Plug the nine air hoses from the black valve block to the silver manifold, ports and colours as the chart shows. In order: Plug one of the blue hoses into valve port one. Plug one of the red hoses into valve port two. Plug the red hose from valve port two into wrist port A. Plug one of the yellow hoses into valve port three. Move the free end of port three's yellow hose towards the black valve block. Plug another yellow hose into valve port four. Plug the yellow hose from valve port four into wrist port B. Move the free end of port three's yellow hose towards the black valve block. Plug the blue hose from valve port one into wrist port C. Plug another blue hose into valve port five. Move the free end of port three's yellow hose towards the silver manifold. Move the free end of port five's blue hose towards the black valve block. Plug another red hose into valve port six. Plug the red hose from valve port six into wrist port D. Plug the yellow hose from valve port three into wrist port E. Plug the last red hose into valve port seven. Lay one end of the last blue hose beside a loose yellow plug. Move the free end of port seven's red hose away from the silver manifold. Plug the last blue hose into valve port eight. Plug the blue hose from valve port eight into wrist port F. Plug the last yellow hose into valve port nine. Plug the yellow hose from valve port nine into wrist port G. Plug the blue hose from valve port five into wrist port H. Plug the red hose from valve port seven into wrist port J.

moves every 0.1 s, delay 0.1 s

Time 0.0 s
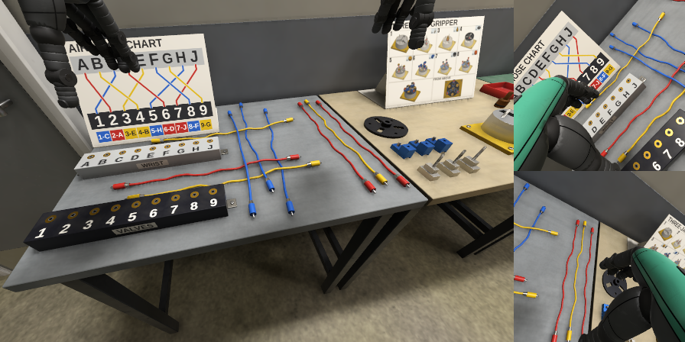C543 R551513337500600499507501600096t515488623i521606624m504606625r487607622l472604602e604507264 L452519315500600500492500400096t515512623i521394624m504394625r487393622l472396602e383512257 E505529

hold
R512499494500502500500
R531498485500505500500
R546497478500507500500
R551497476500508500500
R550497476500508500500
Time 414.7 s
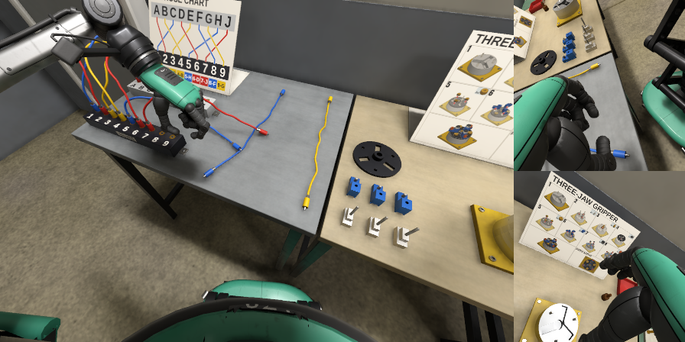C555 R630512283500600500557500582096t515488623i521606624m504606625r487607622l472604602e615507189 L462575325495598480403500524014t517474607i517433608m506456574r490460566l478461559e390539281 E505548

L500511504497506501500
L500523508495512503500
L500531511493515504500
L499531512493515504500
L499531512494515504500
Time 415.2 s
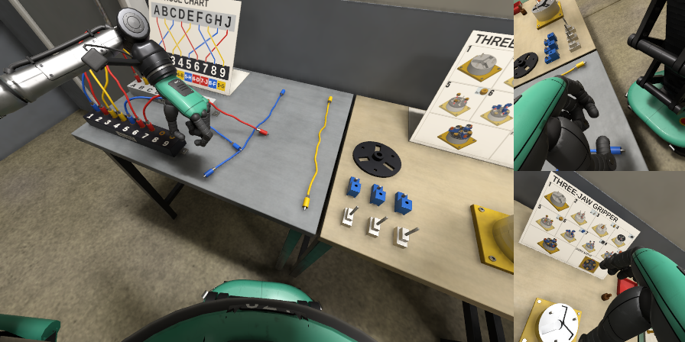C555 R630512283500600500557500582096t515488623i521606624m504606625r487607622l472604602e615507189 L461585329487595473409499541014t517474607i517433608m506456574r490460566l478461559e398543288 E505548

L500531510494516504500
L500531510494516504500
L500531510494515504500
L500530511494515504500
L500527510495514504500
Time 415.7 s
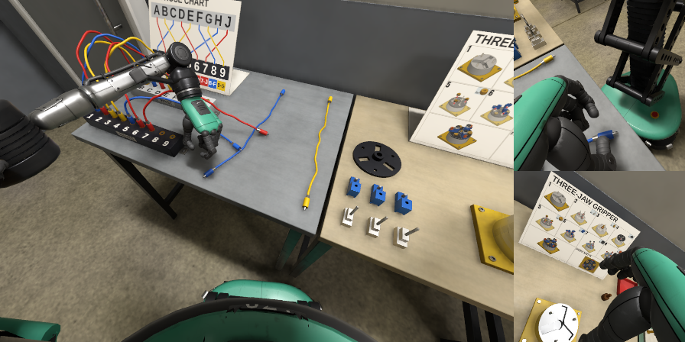C555 R630512283500600500557500582096t515488623i521606624m504606625r487607622l472604602e615507189 L460601334473591468423500564014t517474607i517433608m506456574r490460566l478461559e415549298 E505548

L500517506497509503500
hold
hold
L500500500
L500500500500500500500
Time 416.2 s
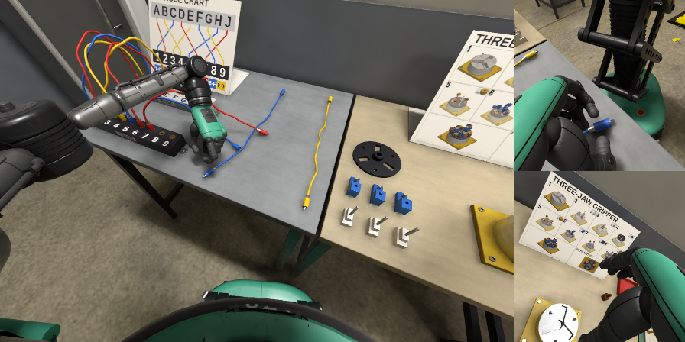C555 R630512283500600500557500582096t515488623i521606624m504606625r487607622l472604602e616507189 L460606335468589468428500570014t517474607i517433608m506456574r490460566l478461559e421550300 E505548

hold
L503506496e500499500
L509517489
L512525485499500501500
L510526487
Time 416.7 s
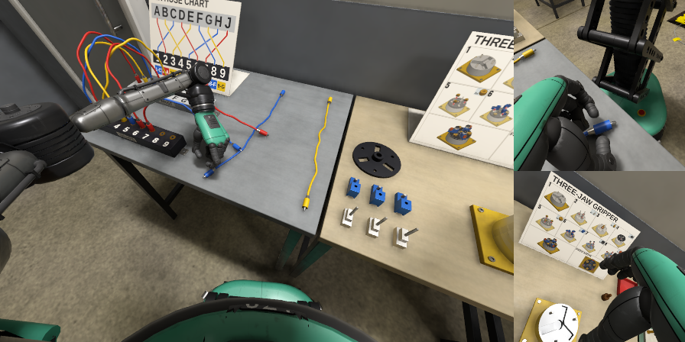C554 R630513283500600500557500582096t515488623i521606624m504606625r487607622l472604602e616507189 L464613331467588467428500570014t517474607i517433608m506456574r490460566l478461559e422553300 E505548

L506521493
L502517498
L500512500
L500506500
hold
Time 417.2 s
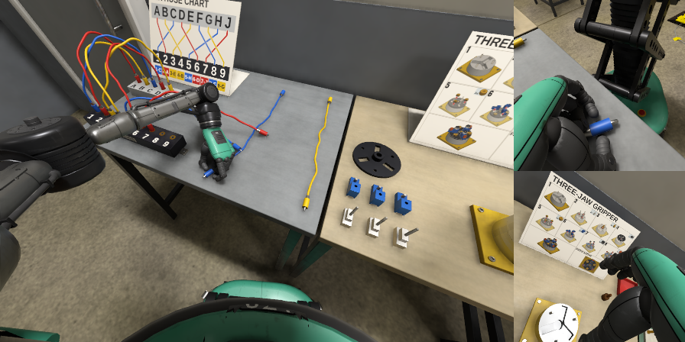C554 R630513283500600500557500582096t515488623i521606624m504606625r487607622l472604602e615507189 L465619330467588467428500570014t517474607i517433608m506456574r490460566l478461559e424556299 E505548

hold
hold
hold
Lm500501501
hold
